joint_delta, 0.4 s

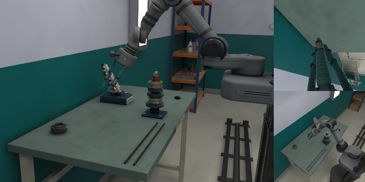R joints -26 31 34 112 60 16 5, 691 90 193, 48 18 -86, -84 -21 -51, 31. Torso joints 804. Base. Camera 116 1285 516, 32 -91 -25, -94 -34 2

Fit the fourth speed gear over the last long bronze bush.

R209795693293856525128500
